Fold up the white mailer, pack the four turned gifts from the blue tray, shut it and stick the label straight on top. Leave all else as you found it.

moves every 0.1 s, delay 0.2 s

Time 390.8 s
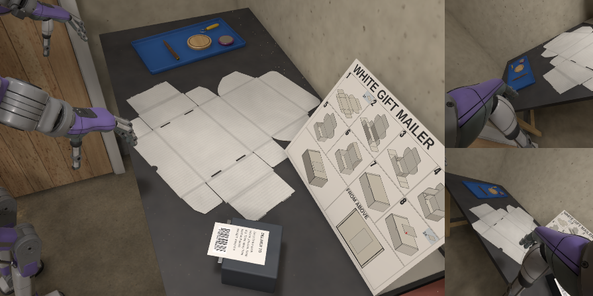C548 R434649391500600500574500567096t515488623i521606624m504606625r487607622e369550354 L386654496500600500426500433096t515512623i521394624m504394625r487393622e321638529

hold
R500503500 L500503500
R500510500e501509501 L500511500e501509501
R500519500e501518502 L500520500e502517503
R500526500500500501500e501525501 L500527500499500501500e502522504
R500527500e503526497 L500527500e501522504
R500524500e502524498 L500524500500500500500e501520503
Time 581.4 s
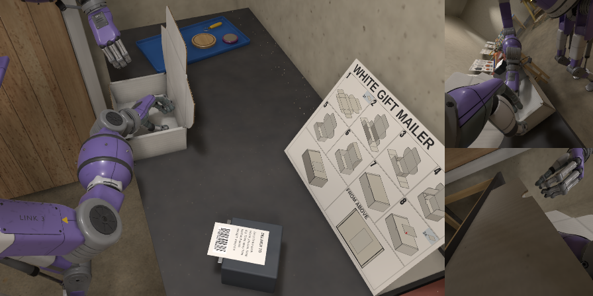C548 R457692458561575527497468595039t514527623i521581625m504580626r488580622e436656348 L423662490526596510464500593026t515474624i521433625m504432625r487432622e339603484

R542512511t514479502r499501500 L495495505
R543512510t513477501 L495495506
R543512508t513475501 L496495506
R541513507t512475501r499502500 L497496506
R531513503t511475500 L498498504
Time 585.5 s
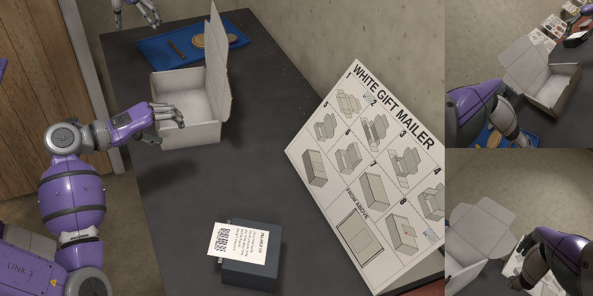C548 R465654411563571531564430531052t515513624i521581625m504580626r487581621e435664319 L435649512517598496404517524096t515512623i521394624m504394625r487393622e342599486

hold
hold
L499500499
hold
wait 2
R500499500 L500499500
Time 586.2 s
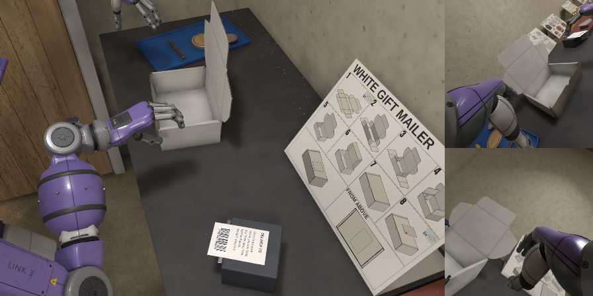C548 R465654411563571531564430531052t515513624i521581625m504580626r487581621e435664319 L435649512517598496405517524096t515512623i521394624m504394625r487393622e342599485

Re503504502 Le499507499
R500499500e505510505 Le499511499
Re505516508 Le500514498
Re505517510 Le500515498
Re506517510 Le500516499
R500500500e505516510 Le500514499
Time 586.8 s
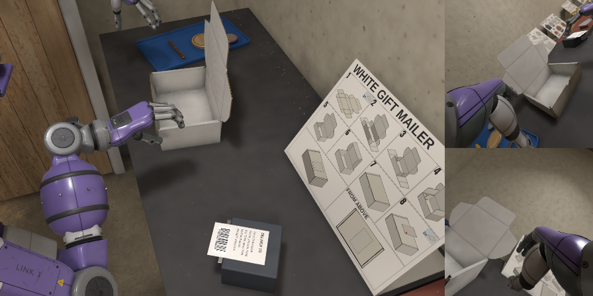C548 R465654412563571531564430531052t515513624i521581625m504580626r487581621e436667321 L435649512517598496405517524096t515512623i521394624m504394625r487393622e342603485

Re504514508 L500500500e501512499
R500501500 L500501500e500508499
hold
R500500500
hold
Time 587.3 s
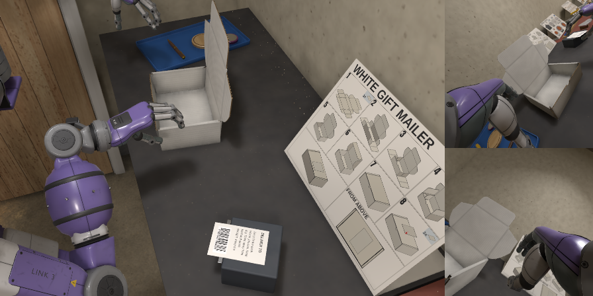C548 R465655412563571531564430531052t515513624i521581625m504580626r487581621e438675325 L435649512517598496405517524096t515512623i521394624m504394625r487393622e342609485

hold
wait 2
L501499500
L502497500501501500500
L504495499502502501500
L507493498503503501500
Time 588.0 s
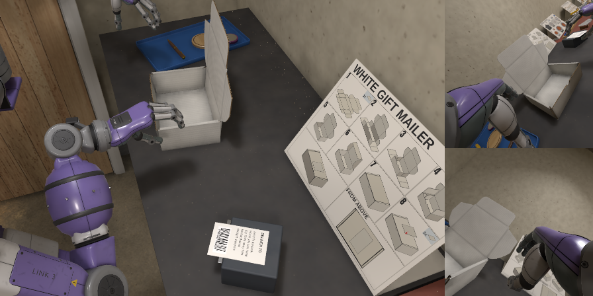C548 R465654412563571531564430531052t515513624i521581625m504580626r487581621e438675326 L435649512517598496405517524096t515512623i521394624m504394625r487393622e342610485

L510490497504504502500e507492503
L512487495505505502500e511491505
L515485493506506502500e514490506
L518484492506507501500e515492506
L520484490506508502500e519492507
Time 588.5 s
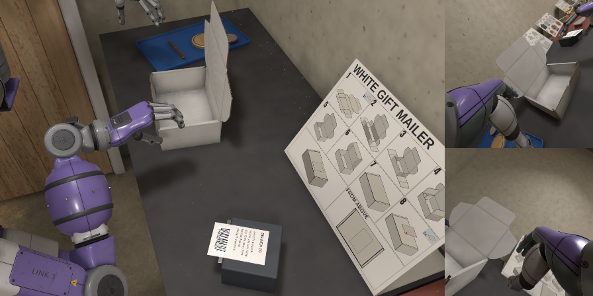C548 R465654412563571531564430531052t515513624i521581625m504580626r487581621e438675325 L439645511515599501406514531096t515512623i521394624m504394625r487393622e346607486

L522484488506509502500e521492507
L524484485506509502500e522496507
L525485483506509501500e524498507
L525486481506510500500e523500506
L525489480505510500500e526503506
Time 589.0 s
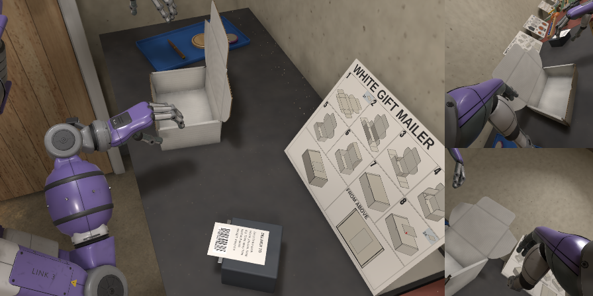C548 R465655411563571531564430531052t515513624i521581625m504580626r487581621e438675325 L449636506512599510411507545096t515512623i521394624m504394625r487393622e356603490

L524490480504509500500e525505504
L523492479502509499500e525509504
L520494480501508499500
L517495483500507498500
Re500500500 L514498486499505498500e518518502
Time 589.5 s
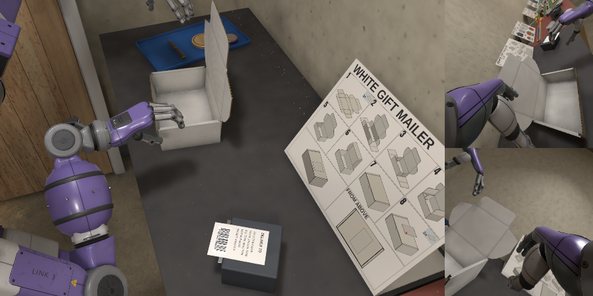C548 R465655411563571531564430531052t515513624i521581625m504580626r487581621e438675325 L461631496514598515420502559096t515512623i521394624m504394625r487393622e369606493

Re500500500 L510500489498503497500e515523501
L506504493496501498500e511528499
L502504499496500497500e508528498
L497506503495498498500e505528497
L493509507495496498500e501529496
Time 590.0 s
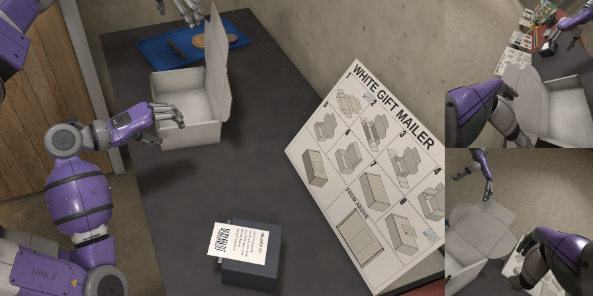C548 R465655411563571531564430531052t515513624i521581625m504580626r487581621e438675325 L468630489519598511425507566096t515512623i521394624m504394625r487393622e378616493

L488511512494494499500e496530494
L484512516494493499500
L481514518494492500500
L478515520495491501500
L475516521495490501500e485521492
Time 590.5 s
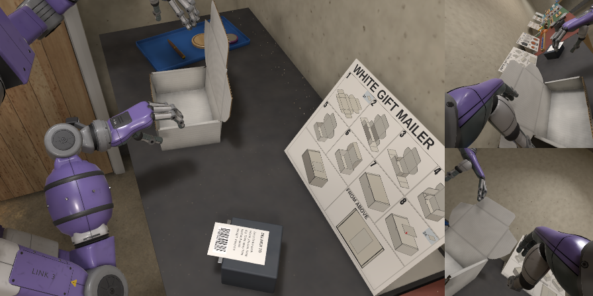C548 R465654412563571531564430531052t515513624i521581625m504580626r487581621e438675325 L464635493522598503420516558096t515512623i521394624m504394625r487393622e378631491

L472515521495489501500e483518492
L472515520496489502500e483516492
L472514519497490503500e485514492
L472513517497491503500e485511493
L474510515497492502500e486509493
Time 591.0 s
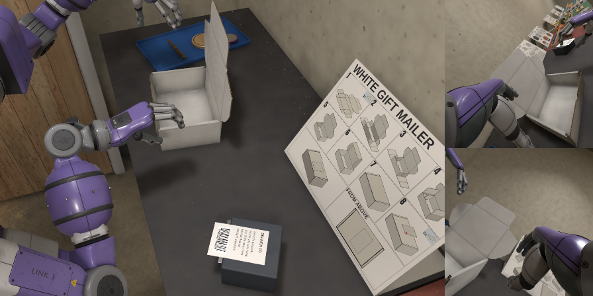C548 R465655412563571531564430531052t515513624i521581625m504580626r487581621e438675325 L451643503521598498411520542096t515512623i521394624m504394625r487393622e370642486

L477509513498492502500e487507494
L480508511498493502500e489505495
L484506508499495502500
L489504505499497501500
L494502503
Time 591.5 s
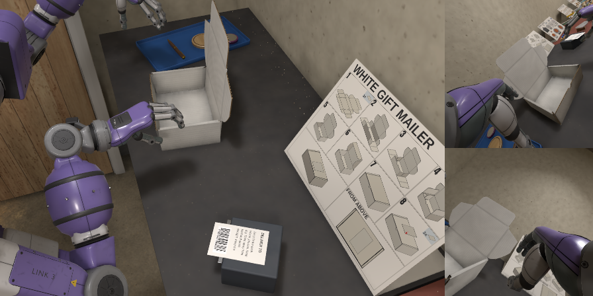C548 R465655412563571531564430531052t515513624i521581625m504580626r487581621e438675325 L438648511518598496405518527096t515512623i521394624m504394625r487393622e363647483

L498501501
hold
hold
hold
hold
R501500500
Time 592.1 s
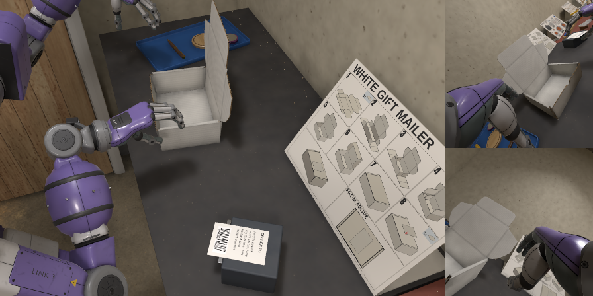C548 R465655411563571531564430531052t515513624i521581625m504580626r487581621e438675325 L435649512517598495405518524096t515512623i521394624m504394625r487393622e362648482

B499501499
R501500499 B499503498
R501500498500499500500 B498504497
R502500498 B498505496
R502500498 B498505496
R502500498500499500500 B498506495
R502500497 B497507494
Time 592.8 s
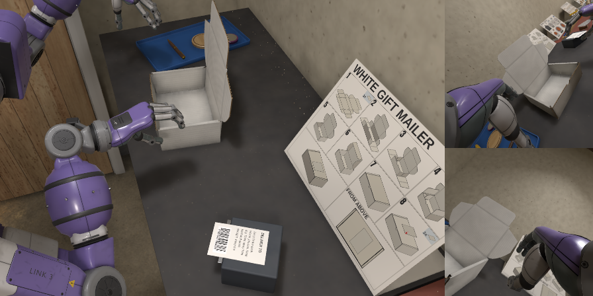C548 R466655411563571531564430531052t515513624i521581625m504580626r487581621e437675325 L435649513517598495405518525096t515512623i521394624m504394625r487393622e362648483

R503500496500498500500 B496508493
R502500497 B496509493
R503500496 B496510493
R504500496500498500500 B496511492
R504500496 B495512491
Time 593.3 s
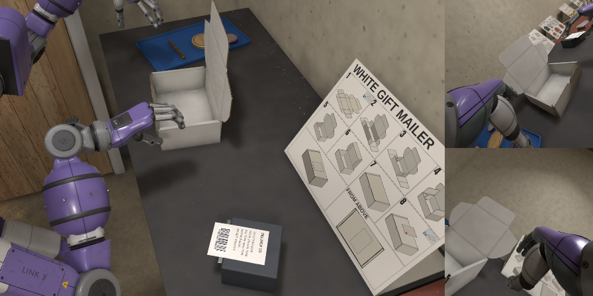C548 R465655411563571531564430531052t515513624i521581625m504580626r487581621e435674324 L436649515517598495405518527096t515512623i521394624m504394625r487393622e363648487

R504500495500498500500 B495512490
R504500495500498500500 B495512490
R505500494500498500500 B495513490
R505500494500498500500 B494514490
R505500494500498500500 B494515489
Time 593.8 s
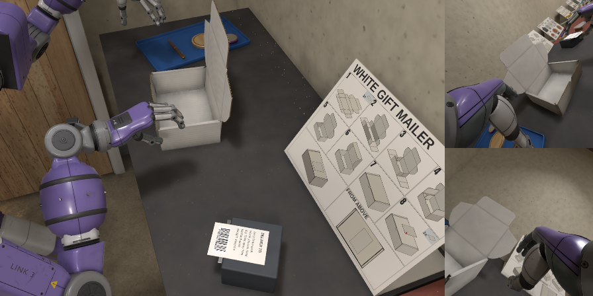C548 R466655411563571531564430531052t515513624i521581625m504580626r487581621e431674322 L438649518517598494406518530096t515512623i521394624m504394625r487393622e363648493

R504500494500497500500e504494486 B493515488
R505500494500497500500e504494485 B493515487
R506500493e503494486 B493516487
R505500494500498500500e502496487 B494516488
R506500494500497500500 B494517488
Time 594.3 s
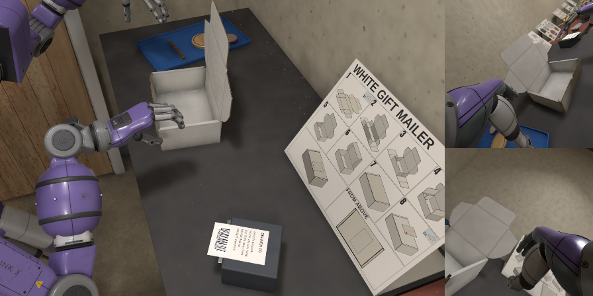C548 R465655411563571531564430531052t515513624i521581625m504580626r487581621e426671320 L440649522517598494408518534096t515512623i521394624m504394625r487393622e364648500

R506500493500497500500 B493517487
R506500492500497500500 B493517486
R505500493 B493517486
R506500493501498500500 B493517487
R506500494500497500500 B493517487
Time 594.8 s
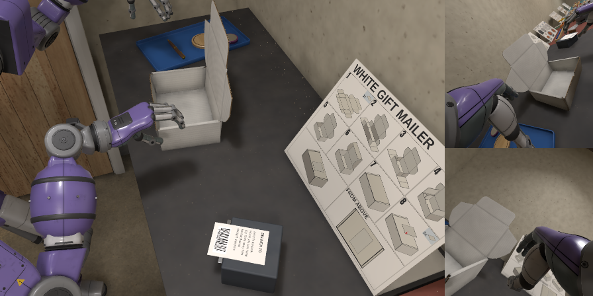C548 R466655411563571531564430531052t515513624i521581625m504580626r487581621e420669319 L442649527516598493409518538096t515512623i521394624m504394625r487393622e366648508

R505500493500497500500 B493517487
R505499493500497500500 B493516487
R506500493500497500500 B493516487
R506500493 B493516487
R505501494500498500500 B494516488
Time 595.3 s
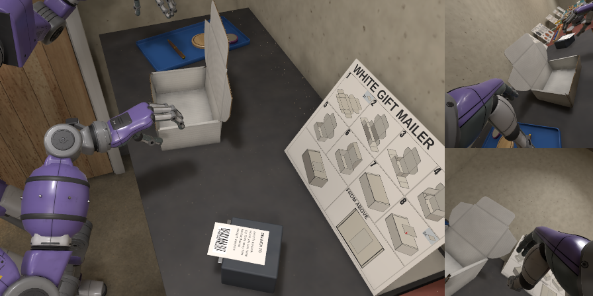C548 R465655411563571531564430531052t515513624i521581625m504580626r487581621e412666318 L445649531516598492411518542096t515512623i521394624m504394625r487393622e368648516

R505500493500497500500 B494516488
R505500494 B494516488
R506500493500498500500 B493515488
R505500494500498500500 B494514489
R505500494500498500500e499491489 B494514489
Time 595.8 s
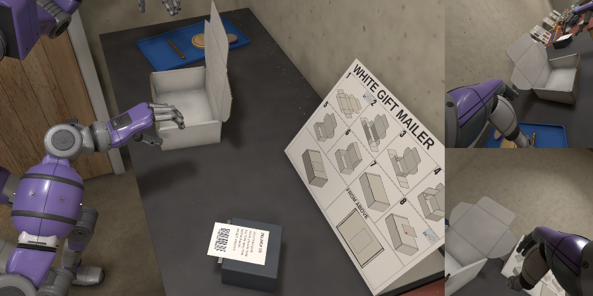C548 R466655411563571531564430531052t515513624i521581625m504580626r487581621e405663318 L448649535516598492413518546096t515512623i521394624m504394625r487393622e370648523

R504500495501498500500e499492490 B495514489
R504500495500498500500 B495513490
R504500495500498500500 B495512491
R504500495500498500500 B495511491
R503500495500498500500 B496510492
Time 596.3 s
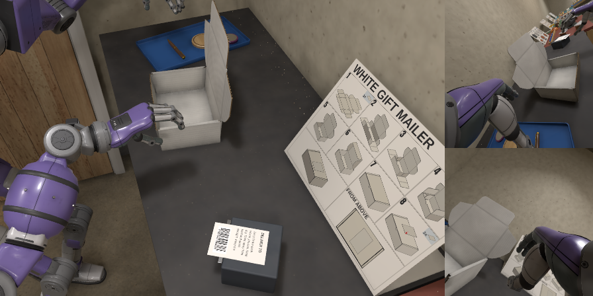C548 R465655411563571531564430531052t515513624i521581625m504580626r487581621e398659318 L451649538515598491415518550096t515512623i521394624m504394625r487393622e372648529

R503500496 B496509492
R503500497500499500500 B496509493
R503500497500499500500 B496508494
R503500497500499500500 B497507495
R502500497500499500500 B498506495
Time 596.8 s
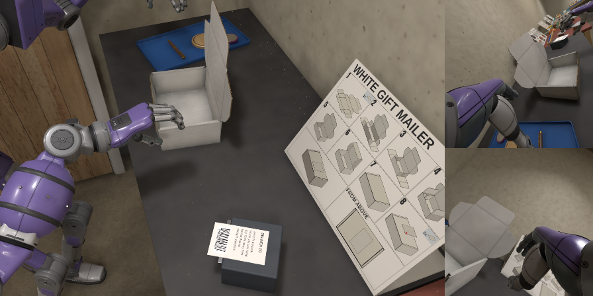C548 R465655411563571531564430531052t515513624i521581625m504580626r487581621e393657319 L453649541515598491416518552096t515512623i521394624m504394625r487393622e374648534

R502500497500499500500 B498505496
B498504497
R501500499 B499503498
B499502498
hold
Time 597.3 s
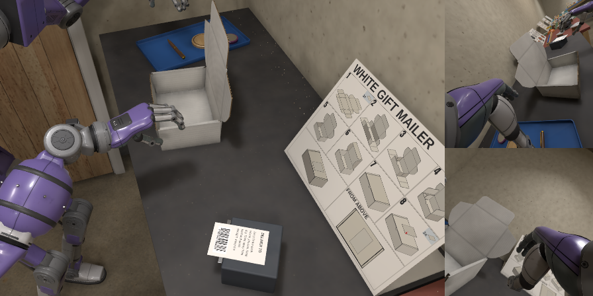C548 R465655411563571531564430531052t515513624i521581625m504580626r487581621e390655320 L454649542515598490417518553096t515512623i521394624m504394625r487393622e375648537

hold
hold
L505504504500492500500
L510509509500485499500
L513512511500481499500
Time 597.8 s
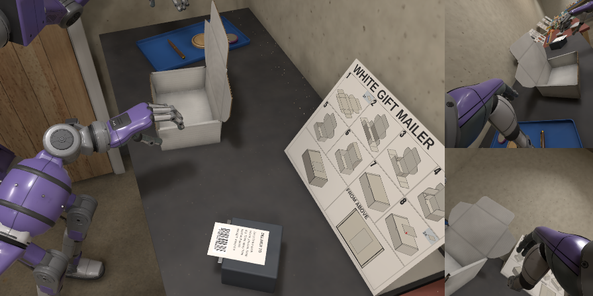C548 R465654411563571530564430531052t515513624i521581625m504580626r487581621e389655321 L454649542515598490417518554096t515512623i521394624m504394625r487393622e375648537

L513512511500480499500
L513511510500480499500
L513511510500481499500
L513511510500481499500
L513511510500481499500
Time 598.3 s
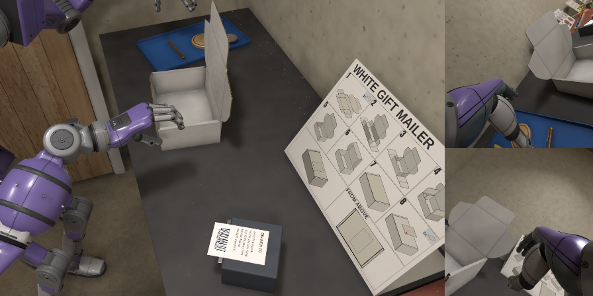C548 R465655411563571530564430531052t515513624i521581625m504580626r487581621e389655321 L460654547518598495405519526096t515512623i521394624m504394625r487393622e373652535

L513511510500481499500
L513510510500481499500
L513510510500481499500
L513511510500481499500
L514511511500481499500
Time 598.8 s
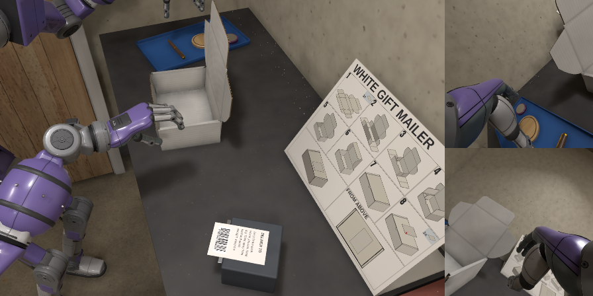C548 R465655411563571530564430531052t515513624i521581625m504580626r487581621e389655321 L467660553520598501402520492096t515512623i521394624m504394625r487393622e373655533

L513511511500481499500
L513511511500481499500
L513510510500481499500
L513510511500481500500
L513511511500481500500
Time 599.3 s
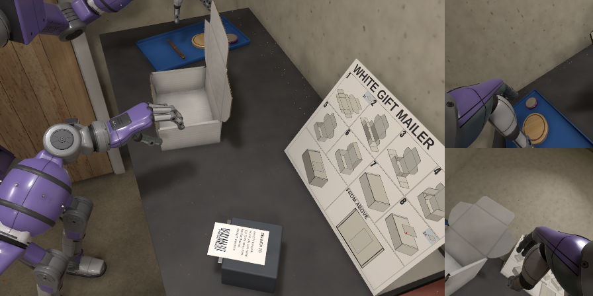C548 R465655411563571530564430531052t515513624i521581625m504580626r487581621e389655321 L473666558520598507411521460096t515512623i521394624m504394625r487393622e377657531

L513511511501481499500
L512511509501482499500
L508507506500488500500
hold
hold
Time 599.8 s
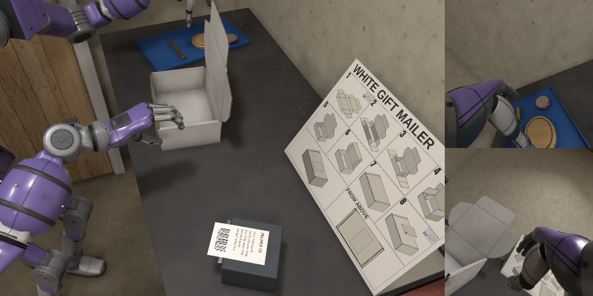C548 R465655411563571530564430531052t515513624i521581625m504580626r487581621e389655321 L479670564517598513427521435096t515512623i521394624m504394625r487393622e386658529

hold
L501514501497500504500
L502529502493500509500
L502537502490500512500
L502534501491500511500
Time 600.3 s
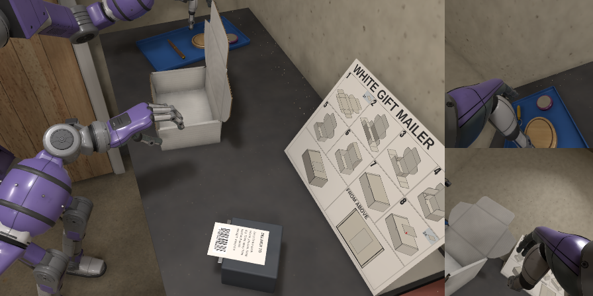C548 R465654411563571530564430531052t515513624i521581625m504580626r487581621e389655321 L481673565514598512431519430096t515512623i521394624m504394625r487393622e388658528

L500527500494500507500
L500519500
L500515500
L500514500
L500509500
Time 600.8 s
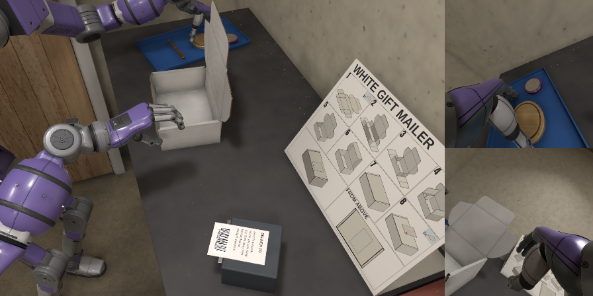C548 R465655411563571530564430531052t515513624i521581625m504580626r487581621e389655321 L481689565500600500430500429096t515512623i521394624m504394625r487393622e393657527

hold
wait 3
Lt500493501i500502501m500503500r500503500
Lt500491501i500505501m500505500r500505500
Lr500505500
Lt500494500i500506500m500505500r500505500
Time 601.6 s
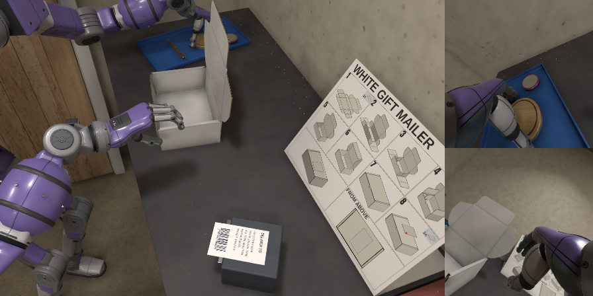C548 R465655411563571530564430531052t515513624i521581625m504580626r487581621e389655321 L481693565500600500430500429096t515510623i521395624m504395625r487394622e393658526

Lt500494500i500505500m500505500r500505500
Lt500494500i500505500m500505500r500505500
Lt500499500i500500501m500505500r500505500
Lt500496501i500503501m500501500r500506500
Lt500489501i500507501m500502500
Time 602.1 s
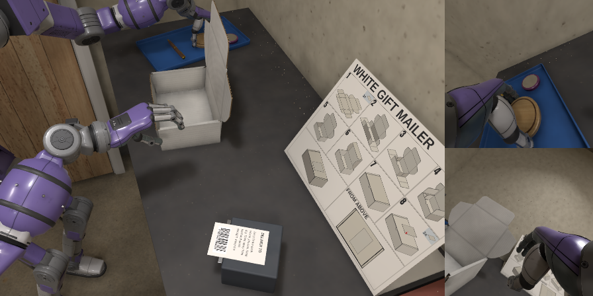C548 R465655411563571530564430531052t515513624i521581625m504580626r487581621e389655321 L481693565500600500430500429084t515501624i521402625m504402625r487402622e393658526

Lt500481501i500510501m500503500
Lt501478500i500512501m500505500
hold
hold
hold
Lt501481500
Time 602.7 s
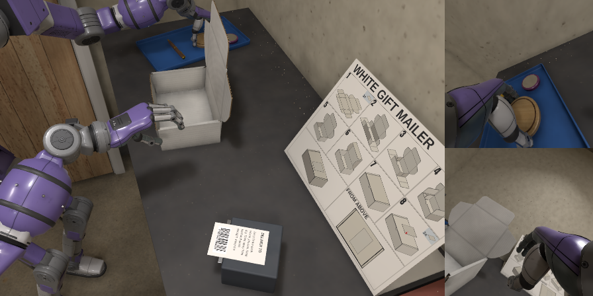C548 R465655411563571530564430531052t515513624i521581625m504580626r487581621e389655321 L481693565500600500430500429081t515499624i521402625m504403625r487408622e393658526

hold
L500499500
L499493499
L499486499
L499480500
L500479500
L500485500
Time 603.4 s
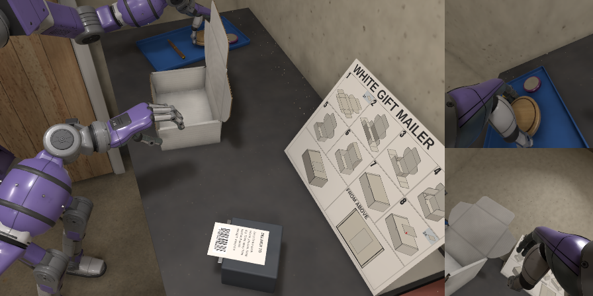C548 R465655411563571530564430531052t515513624i521581625m504580626r487581621e389655321 L481689565500600500430500429081t515498625i521402625m504402625r487408622e393657527

hold
L500499500
hold
L500498500501500499500
L499485498504500495500
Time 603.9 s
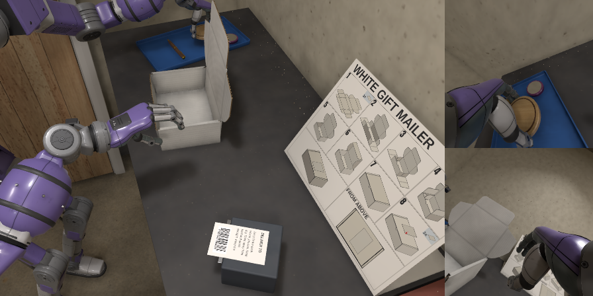C548 R465655411563571530564430531052t515513624i521581625m504580626r487581621e389655321 L481684565500600500430500429081t515498625i521402625m504402625r487408622e393655528

L497471493508501490500
L491470478507506491500
L485481462504512496500
L483488452501515499500
L483489449501515500500i498513502m501506501
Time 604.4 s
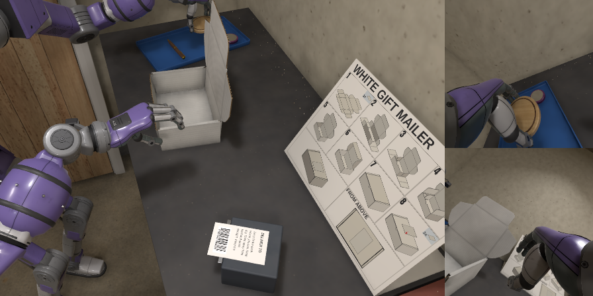C548 R465655411563571531564430531052t515513624i521581625m504580626r487581621e389655321 L479674559511599509427514433081t515498625i521402625m504402625r487408622e388658528

L484489449500515500500
L484490448500516500500
L483490448500516500500
L482489447501516500500
L482488446501516500500
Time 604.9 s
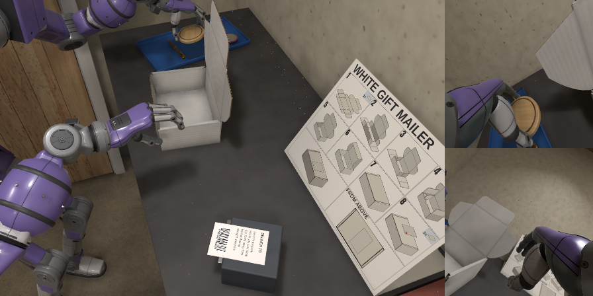C548 R465655411563571530564430531052t515513624i521581625m504580626r487581621e389655321 L470668534515599507412517455081t515498625i521402625m504402626r487408622e378663526

L483489447500516500500
L489492447500516500500
L497496447500517500500
L505501447501517500500
L509504446501518500500
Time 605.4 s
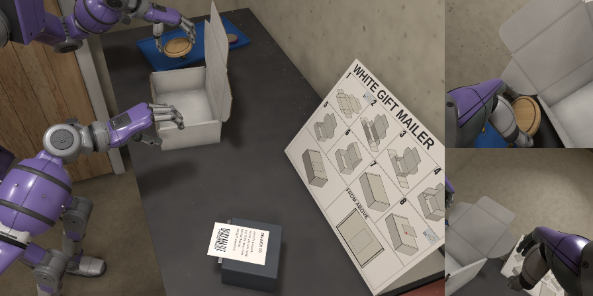C548 R465655411563571530564430531052t515513624i521581625m504580626r487581621e389655321 L462663507518598505404519481081t515498625i521402625m504402626r487408622e375664525

L511504447501518499500
L511503446500518499500
L511503446500518499500
L513503445501519499500
L514503445501519499500
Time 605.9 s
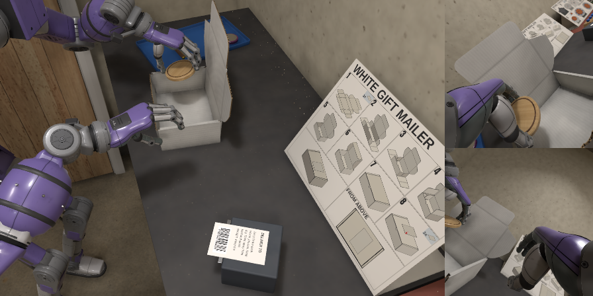C548 R465655411563571530564430531052t515513624i521581625m504580626r487581621e390655321 L467664480520598502403520511081t515498625i521402625m504402626r487408622e385663524

L514502448501518499500
L509501465500512499500
L504500485
hold
hold
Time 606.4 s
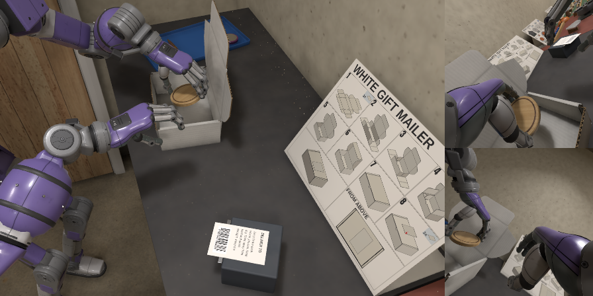C548 R465655410563571530564430531052t515513624i521581625m504580626r487581621e390655321 L472666457521598499409520537081t515498625i521402625m504402626r487408622e401664516

hold
hold
hold
L501500500
hold
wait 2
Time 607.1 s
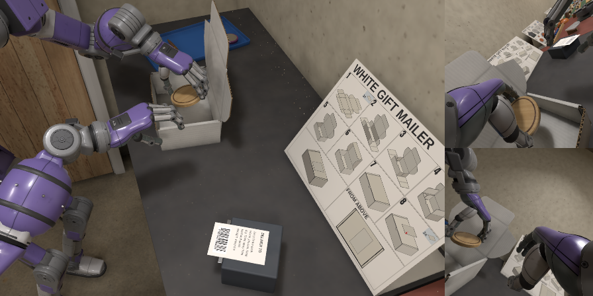C548 R465655411563571530564430531052t515513624i521581625m504580626r487581621e389655321 L472666456521598498410521537081t515498625i521402625m504402626r487408622e401665516

L500514500500500504500
L501527501501500508500
L501535501501500510500
L501534500501500510500
L501535500501500510500
L501534500501500509500
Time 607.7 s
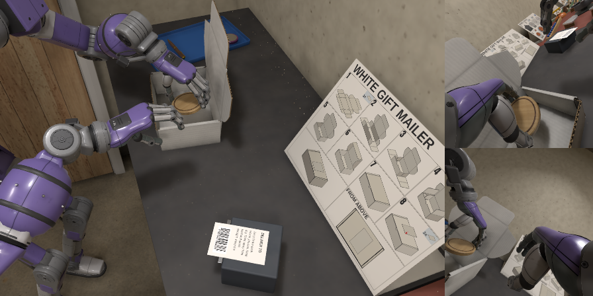C548 R465655411563571530564430531052t515513624i521581625m504580626r487581621e389655321 L472674457513599499408512537081t515498625i521402625m504402626r487408622e400666515

L501527500500500506500
L500519500
L500513500500500500500
L499512500
L500508499
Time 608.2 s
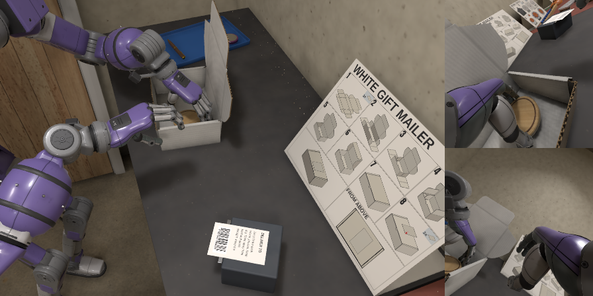C548 R465655411563571530564430531052t515513624i521581625m504580626r487581621e389655321 L472689457500600500407500538081t515498625i521402625m504402626r487408622e398668513

hold
L500500500
hold
Lt500486500i500510501m500505500
Lt500495500i500503500m500502500
Lt500501500i500499500m500499500r500499500
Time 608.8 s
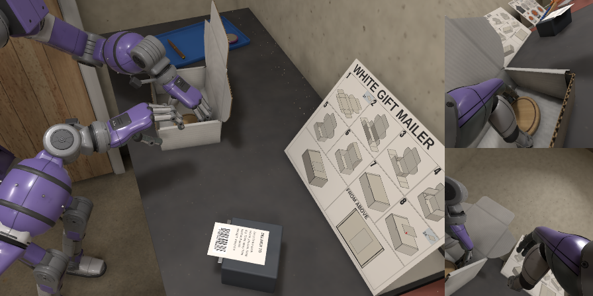C548 R465655411563571530564430531052t515513624i521581625m504580626r487581621e389655321 L472693457500600500407500537082t515499624i521402625m504402626r487408622e397669513

Lt500501500i500498500m500498500r500498500
Lt500501500i500498500m500498500r500497500
Lt500502500i500498500m500497500r500497500
Lt500507500i500495499m500494500r500493500
Lt500508500i500497500m500496500r500491500
Li500499501m500499500
Li500502501
